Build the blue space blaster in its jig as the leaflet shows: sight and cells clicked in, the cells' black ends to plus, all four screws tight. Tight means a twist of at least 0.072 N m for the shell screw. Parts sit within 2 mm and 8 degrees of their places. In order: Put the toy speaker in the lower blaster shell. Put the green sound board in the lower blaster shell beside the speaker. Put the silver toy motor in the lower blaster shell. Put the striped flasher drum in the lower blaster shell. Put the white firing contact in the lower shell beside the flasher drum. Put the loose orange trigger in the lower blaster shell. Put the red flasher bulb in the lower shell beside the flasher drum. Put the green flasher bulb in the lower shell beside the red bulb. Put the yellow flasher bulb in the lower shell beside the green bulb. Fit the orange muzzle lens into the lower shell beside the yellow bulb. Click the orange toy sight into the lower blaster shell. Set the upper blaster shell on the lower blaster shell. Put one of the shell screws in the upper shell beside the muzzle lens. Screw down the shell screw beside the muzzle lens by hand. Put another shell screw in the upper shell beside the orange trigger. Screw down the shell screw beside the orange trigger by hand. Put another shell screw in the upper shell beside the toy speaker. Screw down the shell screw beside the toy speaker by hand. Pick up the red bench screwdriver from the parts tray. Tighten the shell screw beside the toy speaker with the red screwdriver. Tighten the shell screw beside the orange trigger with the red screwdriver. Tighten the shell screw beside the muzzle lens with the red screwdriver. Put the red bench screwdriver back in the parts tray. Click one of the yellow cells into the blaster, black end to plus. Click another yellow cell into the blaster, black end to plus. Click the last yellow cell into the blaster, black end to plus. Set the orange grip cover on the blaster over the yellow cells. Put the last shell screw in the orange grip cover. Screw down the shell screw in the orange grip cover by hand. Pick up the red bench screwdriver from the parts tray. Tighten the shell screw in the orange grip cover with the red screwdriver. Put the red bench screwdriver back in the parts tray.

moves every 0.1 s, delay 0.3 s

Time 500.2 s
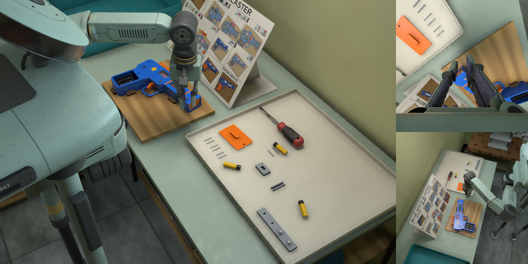C545 R490717506500600501400500502018e400662511

R531499443499465499500e563505514
R531499444499465499500e565501507
R531498443499464499500e569497500
R531498444499465499500e573504496
R531498444499465499500e575507490
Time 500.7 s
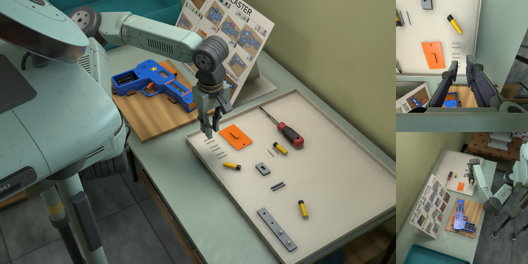C545 R505717480500600500415500448018e427662520

R531499443499465500500e574504482
R532499442499464500500e571500474
R532499442500464499500e568502469
R530500444500465499500e561503465
R529503446499466499500e555506463
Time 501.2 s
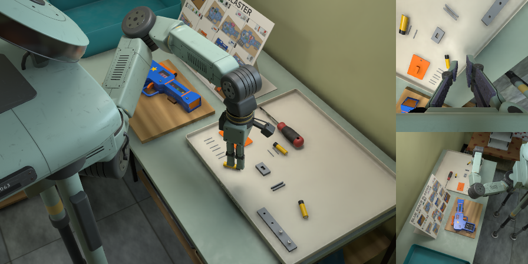C545 R523716448500600500469500405018e465662517

R529508448499468499500e549507462
R524515457499473499500e537505466
R518520467500479499500e525503474
R511520481500488499500
R506517492499494499500
